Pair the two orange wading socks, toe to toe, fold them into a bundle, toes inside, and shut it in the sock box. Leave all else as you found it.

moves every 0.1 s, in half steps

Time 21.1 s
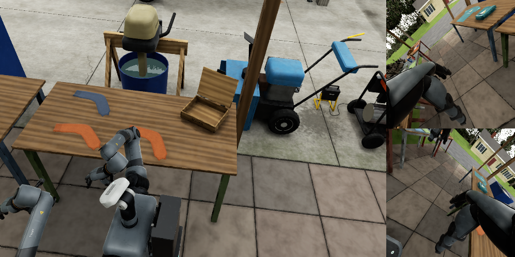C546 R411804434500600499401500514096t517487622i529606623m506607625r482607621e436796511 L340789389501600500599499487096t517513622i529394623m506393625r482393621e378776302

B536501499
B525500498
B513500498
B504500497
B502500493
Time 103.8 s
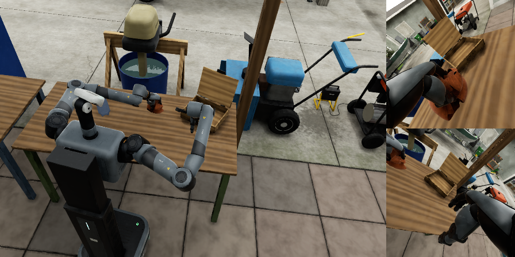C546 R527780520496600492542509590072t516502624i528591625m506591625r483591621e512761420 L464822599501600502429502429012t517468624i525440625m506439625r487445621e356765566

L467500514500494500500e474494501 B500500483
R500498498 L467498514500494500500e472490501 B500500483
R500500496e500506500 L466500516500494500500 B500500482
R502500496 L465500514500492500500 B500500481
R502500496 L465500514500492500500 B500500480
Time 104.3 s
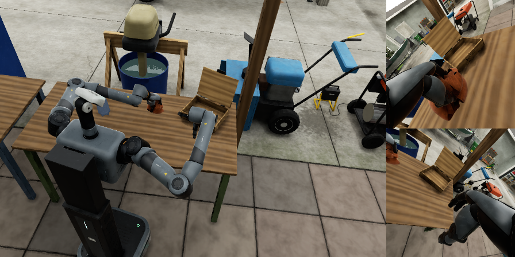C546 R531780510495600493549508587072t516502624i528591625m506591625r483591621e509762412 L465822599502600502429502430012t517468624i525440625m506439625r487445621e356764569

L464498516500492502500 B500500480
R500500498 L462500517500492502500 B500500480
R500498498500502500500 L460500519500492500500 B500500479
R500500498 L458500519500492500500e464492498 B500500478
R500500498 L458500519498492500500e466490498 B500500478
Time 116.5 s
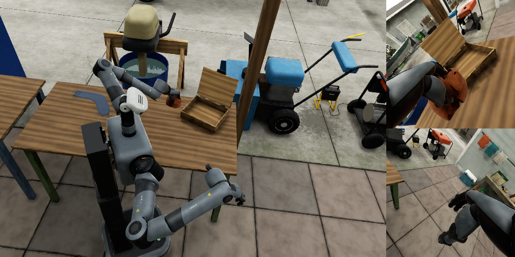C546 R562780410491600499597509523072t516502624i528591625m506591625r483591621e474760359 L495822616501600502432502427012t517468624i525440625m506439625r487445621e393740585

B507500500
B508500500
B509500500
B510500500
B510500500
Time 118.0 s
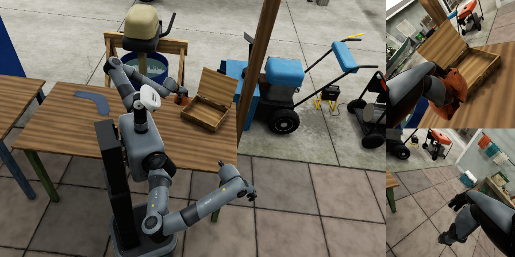C546 R576780416491600499597509523072t516502624i528591625m506591625r483591621e488760364 L508822621501600502432502427012t517468624i525440625m506439625r487445621e406740590

B504500500
B502500500
hold
B503500500
B507500500
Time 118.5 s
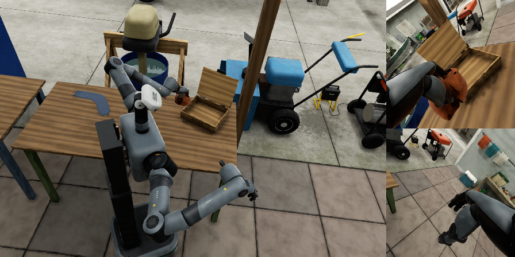C546 R577780417492600499597509523072t516502624i528591625m506591625r483591621e489760365 L509822622501600502432502427012t517468624i525440625m506439625r487445621e408740591

B510500500
B507500500
hold
hold
hold
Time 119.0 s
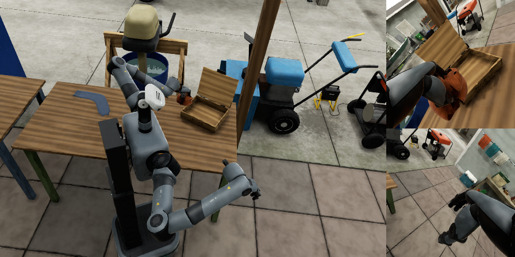C546 R580780418491600499597509523072t516502624i528591625m506591625r483591621e492760366 L512822623501600502432502427012t517468624i525440625m506439625r487445621e410740592

hold
hold
hold
hold
hold
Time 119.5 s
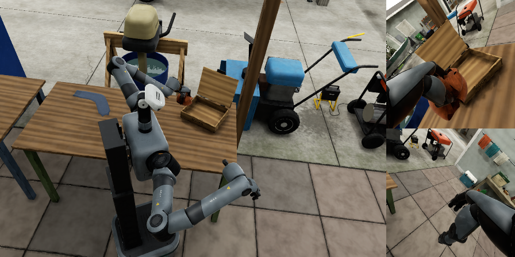C546 R580780418491600499597509523072t516502624i528591625m506591625r483591621e492760366 L512822623501600502432502427012t517468624i525440625m506439625r487445621e410740592

hold
hold
L513504509500498500500
L526508515r500499500
L532512518500496500500t499500500i500498500m500499500r500495500
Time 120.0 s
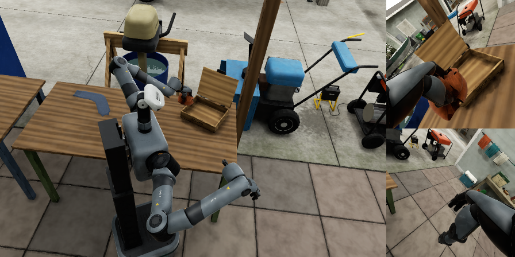C546 R580780418491600499597509523072t516502624i528591625m506591625r483591621e492760366 L515823625501600502433502426012t517468624i525440625m506439625r487444621e413741594

L535512522t500501500i500497500r499493500
L537514524500496500500m500498500r499494499
L541514525500494500500t500501500i500498500m500499500r500496499
L545514527r500498500
L547516527502496500500
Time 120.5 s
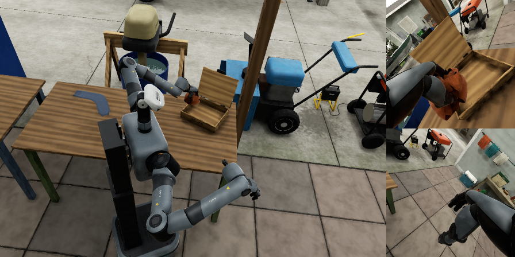C546 R580780418491600499597509523072t516502624i528591625m506591625r483591621e492760366 L527827632501600501436502423016t517469624i525437625m506437625r486436621e424746602

L545518527502494500500
L546520529500494498500
L546524529500494498500
L545526527502494500500
L543528525502494500500
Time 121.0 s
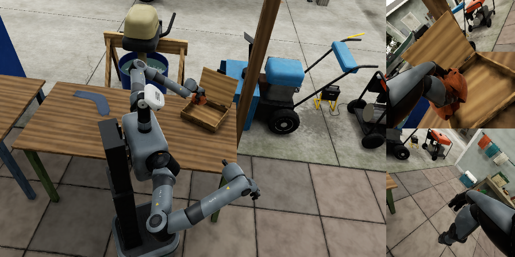C546 R580780418491600499597509523072t516502624i528591625m506591625r483591621e492760366 L540834640501600502441502420016t517469624i525437625m506437625r486436621e437754609

L541530523502494500500
L537532522500494500500
L530532519500494498500
L526532517502494498500e537518504
L524532515
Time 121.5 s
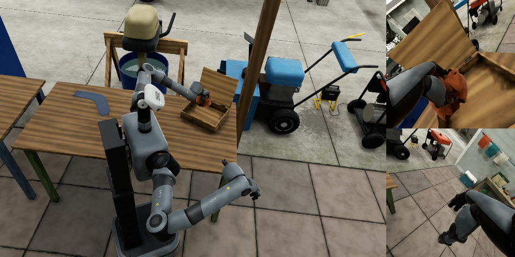C546 R580780418491600499597509523072t516502624i528591625m506591625r483591621e492760366 L549843645501600502445502416016t517469624i525437625m506437625r486436621e449761611

L521530512500496500500
L515532508500494500500
L511530505
L507530505502496500500
L504528504500496500500
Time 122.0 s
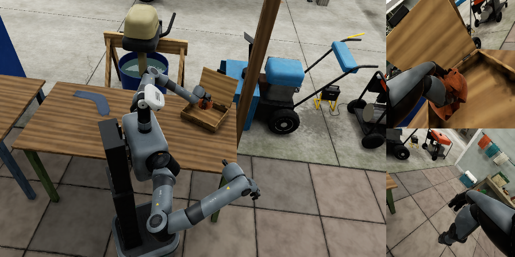C546 R580780418491600499597509523072t516502624i528591625m506591625r483591621e492760366 L552852647501600502449502414016t517469624i525437625m506437625r486436621e456766611

L502526500500496498500
L500524500
L500524500
L500522500
L498524500
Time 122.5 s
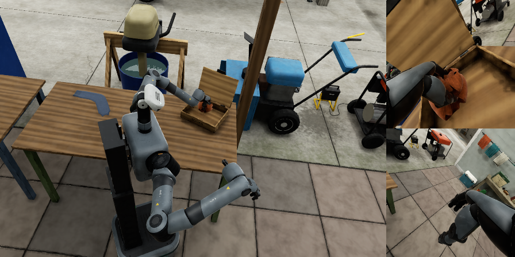C546 R580780418491600499597509523072t516502624i528591625m506591625r483591621e492760366 L552859647501600502450502414016t517469624i525437625m506437625r486436621e458770611

L498526498
L498526496t499500500
L498526496
L498526496
L497522494
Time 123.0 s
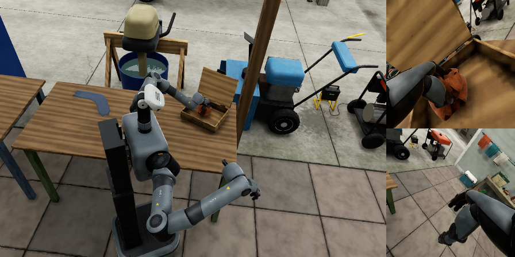C546 R580780418491600499597509523072t516502624i528591625m506591625r483591621e492760366 L552866646501600502450502414016t516470624i525437625m506437625r486436621e459774611

L497520494
L498520496
L498518496t501499499
L497516494
L497514494
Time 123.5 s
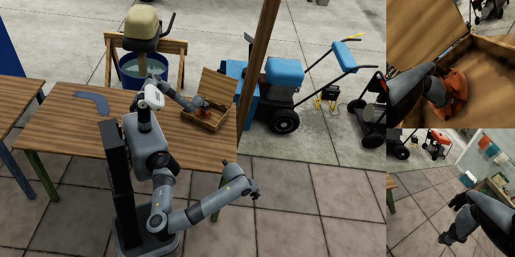C546 R580780418491600499597509523072t516502624i528591625m506591625r483591621e492760366 L551871645501600502450502414016t517469623i525437625m506437625r486436621e460777610

hold
Lt500500501
hold
Lt500499500i500503500m500501500r500505500
L500500500t500496499i500504499m500502499r501507500
L500502500t500498499i500502499m500501499r500504500
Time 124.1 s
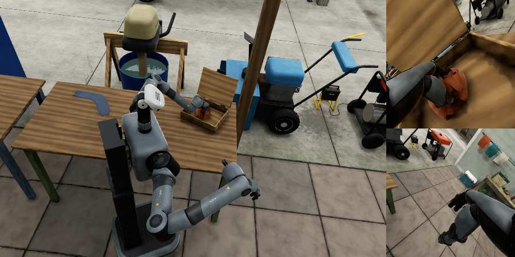C546 R580780418491600499597509523072t516502624i528591625m506591625r483591621e492760366 L551872645502600502450503414012t517468623i525439624m506438624r486441621e460778610

L500504498t500501500i500498500m500499500r500498500e506496499
L500506498t500509501i501490501m500491501r499488500
L500506500t500505501i500495501m500496501r499493499
Lt500509500i501493500m500493500r499491499
Lt500511500i501490500m500491500r499490500
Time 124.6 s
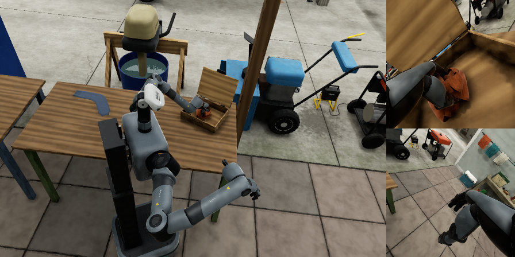C546 R580780418491600499597509523072t516502624i528591625m506591625r483591621e492760366 L551873645501600502450502414029t517476624i526431625m506431625r485430621e461778610

Lt500511500m500490500r499490500
Lt500506500m500494500
Lr500498500
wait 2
Lt500502500i500498500m500498500r500499500
Lt500505500i500495500m500495500r500495500
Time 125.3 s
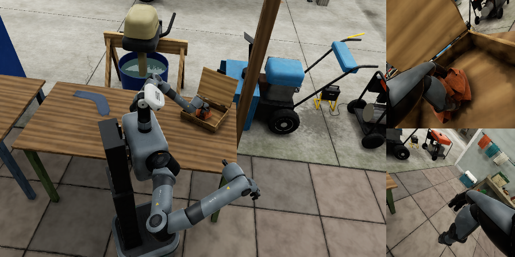C546 R580780418491600499597509523072t516502624i528591625m506591625r483591621e492760366 L551873645501600502450502414047t517485624i526422625m506422625r485422621e461778610

hold
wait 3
Lt500502500i500498500m500498500r500498500
Lt500505500i500495500m500495500r500495500
hold
hold
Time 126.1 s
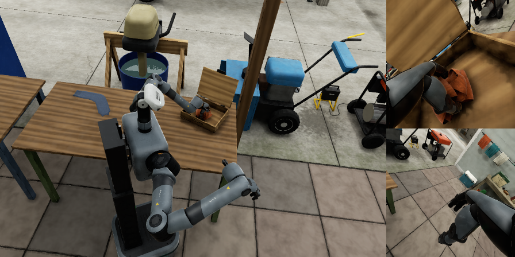C546 R580780418491600499597509523072t516502624i528591625m506591625r483591621e492760366 L551873645501600502450502414062t517492624i527414625m506414625r484414621e461778610

Lt500503500i500498500m500498500r500498500
Lt500506500i501495500m500494500r500495500
hold
hold
Lt500503500i500497500m500497500r500497500
Lt500505500i501494500m500495500r499494500
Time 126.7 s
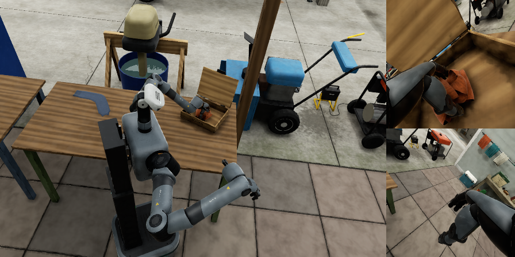C546 R580780418491600499597509523072t516502624i528591625m506591625r483591621e492760366 L551873645501600502450502414076t517500624i528407625m506407625r483407621e461778610

hold
Lr500497500
Lt500503500i500497500m500497500r500497500
Lt500505500i500495500m500495500r500495500
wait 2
Lt501502500i500498500m500497500r500497500
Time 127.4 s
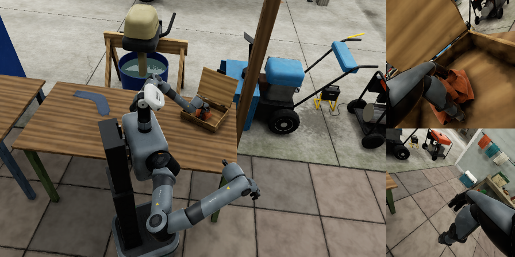C546 R580780418491600499597509523072t516502624i528591625m506591625r483591621e492760366 L551873645501600502450502414093t516508623i529398625m506398625r482398621e461778610

Lt501505499i500496499m500494500r500495500
Lm500495500
Lt500503499
hold
hold
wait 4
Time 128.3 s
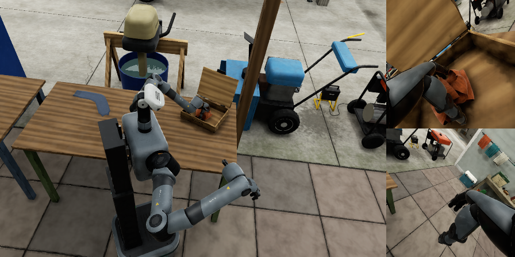C546 R580780418491600499597509523072t516502624i528591625m506591625r483591621e492760366 L551873645501600502450502414096t517513622i529394623m506393625r482393621e461778610

L500490500
L502478500502500500500
L502468502
L500464500502500500500
L500458500502500500500
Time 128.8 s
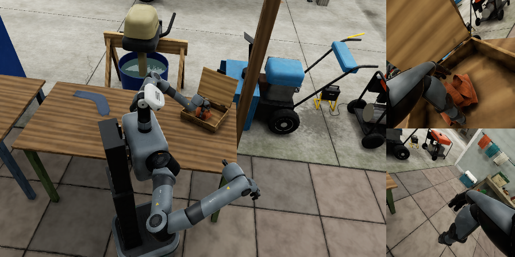C546 R580780418491600499597509523072t516502624i528591625m506591625r483591621e492759366 L551866645502600504450504414096t517513622i529394623m506393625r482393621e459775611

L500452502502500500500
L500446502502500498500
L500444502504500498500
L500442502
L500442502502500500500
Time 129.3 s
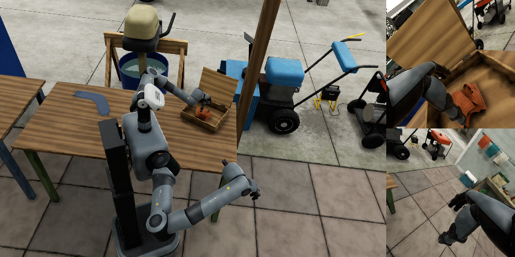C546 R580780418491600499597509523072t516502624i528591625m506591625r483591621e492759366 L551850646503600506450507414096t517513622i529394623m506393625r482393621e454768611

L502444500504500500500
L504448502e492474499
L504454500502500500500e494476499
L502460500
L500470500502500498500
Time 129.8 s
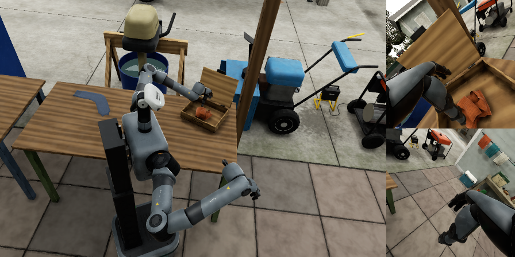C546 R580780418491600499597509523072t516502624i528591625m506591625r483591621e492759366 L552837645504600509450510414096t517513622i529394623m506393625r482393621e452761611

L498478502
hold
hold
L500500500
hold
L500496500t500499500i500501500m500501499r500501500
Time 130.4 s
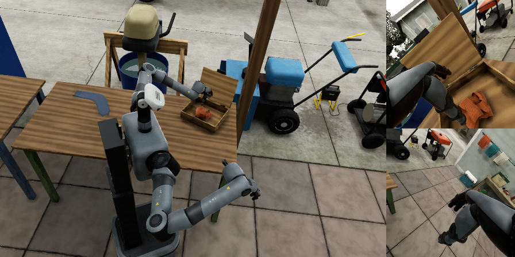C546 R580780418491600499597509523072t516502624i528591625m506591625r483591621e492759366 L552835646505599509450510414096t517513622i529394623m506393625r482393621e451760611

L500476500502500500500
L500454502t500498501i500501501m500502500r500502500
L502442504504500498500
L505438505504500498500t500498501i500503501m500503500r500503500
L508432513504500498500m500502500r500502500
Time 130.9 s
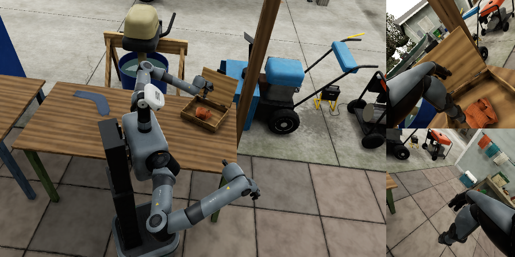C546 R580780418491600499597509523072t516502624i528591625m506591625r483591621e492759366 L553821647507599512450514414096t517510623i529399625m506396624r482397621e448757611

L508432519506500497500t499497501i500501500m500503500r500502500
L515434522506500497500t499493502m500501501r500502500
L519438526506500497500t500485503i500503501m500503501r500504500
L524440531506500497500t500498500i500499499m500503500
L526448537506500497500t500494501i500501500m500504500r500504500e524492497
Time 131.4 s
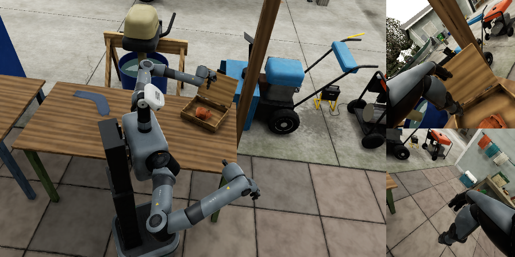C546 R579780418491600499597509523072t516502624i528591625m506591625r483591621e492759366 L558804655509598517451519415082t517501625i528404627m506400625r483401621e450754610

L531454543507500495500t500505498i500496498m500500499r500502500e528494499
L531460545507500495500t500500499i500497498m500504500r500504500
L532468549507500495500i500496498m500504500
L534474550507500495500t500497499i500499498m500505500r500504500
L534482550507500495500t500498500i500498499m500501500r500502500
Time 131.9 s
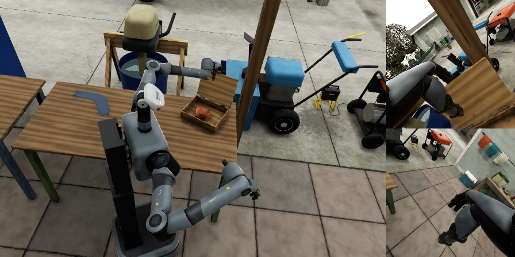C546 R579780418491600499597509523072t516502624i528591625m506591625r483591621e492759366 L567795668513596523452526417078t517500624i528406627m506405625r483406621e460755610

L532490551507500495500t500487501i500502500m500504500r500502500
L530496549508500497500t500497500i500497499m500504500r500503500
L528500547508500497500t500498500i500503499m500505500r500505500
L525504541507500495500t500502499i499506498
L521506538507500495500t500494500i500499500m500502500r500501500
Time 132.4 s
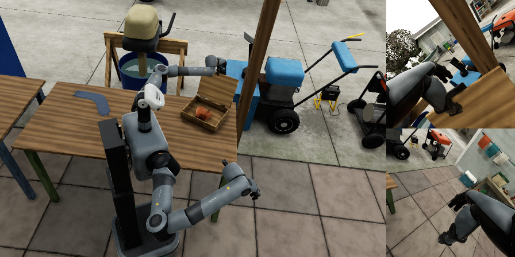C546 R580780418491600499597509523072t516502624i528591625m506591625r483591621e492759366 L575794681516594529452533418068t517495624i528410625m506410625r484411621e472759608

L518508532506500497500t500500499i500499500m500502500r500502500
L517510526506500497500t500499500i500504500m500503500r500503500
L515510522i499506499
L508510517504500498500t500494500i500499500
L503512510t501481499i500504501m500505500r500502500
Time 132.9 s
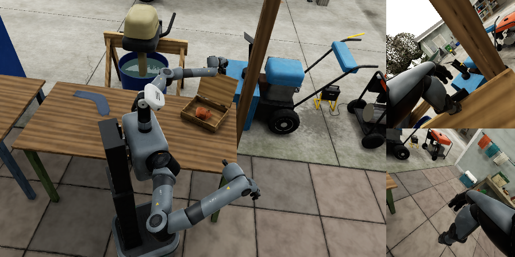C546 R580780418491600499597509523072t516502624i528591625m506591625r483591621e492759366 L579797687518593532453537420062t517490624i528410625m506413625r484414621e480763605

L498516500t500497500i500504500r500505500
L496518496t500501500i499509499m500505500
L498518496t500498500i500498500m500501500e492500501
L499520494t501482497i500503500m500505499e496500502
L497520494t500497500i500505500m500505500r500505500
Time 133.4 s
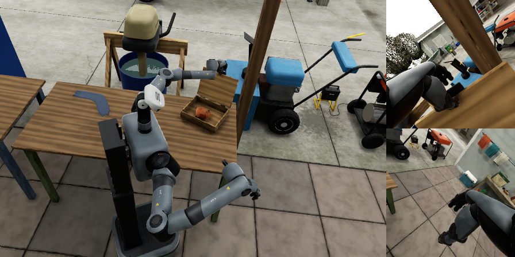C546 R580780418491600499597509523072t516502624i528591625m506591625r483591621e492760366 L578802686518593532453537420040t517475622i527416625m506420624r484419621e479764606

L498518496t500502500i499509499m500505500
L496516498t499504501i500500499m500500501r500505500
L498508498t500493499i500502500m500502500r500503500
Lt500502500i500501500m500501500
Lt500496499i500506500m500503499
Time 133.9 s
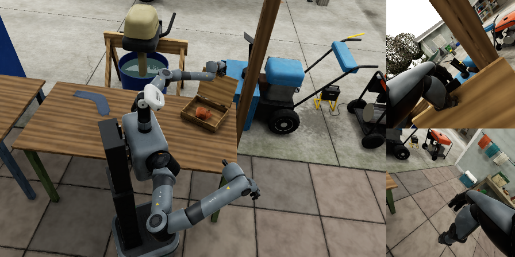C546 R580780418491600499597509523072t516502624i528591625m506591625r483591621e492760366 L578805686518593532453537420037t517477623i526422625m506424625r485425621e478765606

Lt500505501i500503500m500501500
Lt500500501m500503500r500503500
L502502500500500498500t500500501i500504500m500504500r500504500
Lt500493499m500502500r500505500
Lt500499500i500501500m500502500r500502500
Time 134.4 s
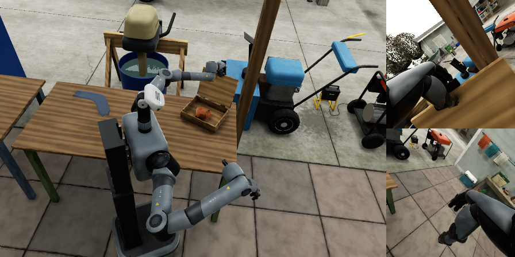C546 R580780418491600499597509523072t516502624i528591625m506591625r483591621e492760366 L578805686519593532453537420031t517475623i526428624m506428624r485429621e478765606

L500500498t500497500i500504500m500505500r500504500
L497498494t500502500i500504500
L495496491502500500500m500503500
L490494487t501488498i500505499m500502499
L490494483t500498500i500501500m500500501
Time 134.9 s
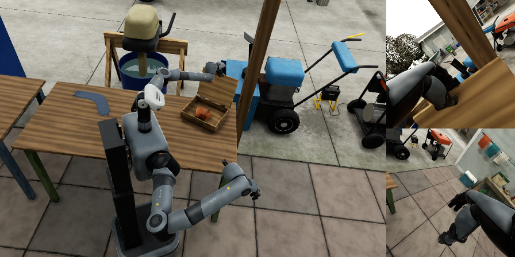C546 R580780418491600499597509523072t516502624i528591625m506591625r483591621e492760366 L577804683519592533453538420021t517471623i525434624m506433624r486432621e475765607

L488494479502500498500t500495499i500503500m500502500r500501500
L487494475t499504501i500499501m500500501
L485496474
L483496472502500500500t500503501m500499500
L482496470
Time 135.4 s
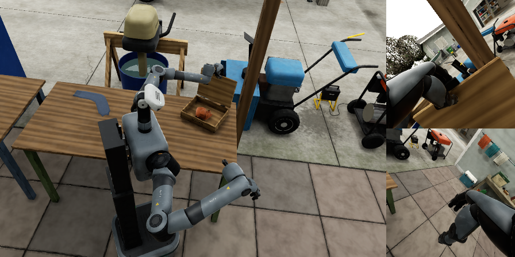C546 R580780418491600499597509523072t516502624i528591625m506591625r483591621e492760366 L573803676520591535454540421024t517473624i525433625m506433625r486433621e466762610

L482496470502500498500
L482498466502500498500
L479500462502500498500
L479502460502500498500
L477504460504500500500e472486501
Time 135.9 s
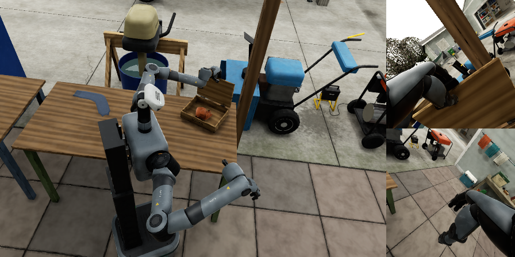C546 R580780418491600499597509523072t516502624i528591625m506591625r483591621e492760366 L567803666522590537455544422024t517474624i525433625m506433625r486433621e457760611

L475506461
L475506461502500498500
L475510461502500498500
L477510460502500498500
L477512460504500500500
